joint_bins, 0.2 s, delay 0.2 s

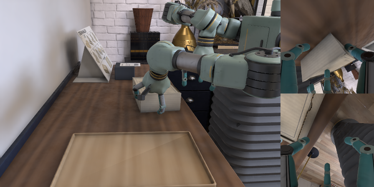R joints 104 5 -91 119 -113 102 76, 336 48 95, 6 0 -100, -99 -9 -6, 104, tips 0 -60 146, 52 29 146, -52 30 146. L joints 84 44 -84 95 -91 73 16, 529 105 56, 2 -61 -79, 99 -12 11, 103, tips 0 60 146, 52 -29 146, -51 -30 147. Torso joints 305. Base. Camera 640 926 370, -7 -94 -34, -100 7 1

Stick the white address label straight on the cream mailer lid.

131 135 131 135 131 130 128 187 128 128 128 128 128 128 128 128 128 145 128 122 131 120 144 140 184 128 128 128 128 128 128 125 126 128 128 128 128 128
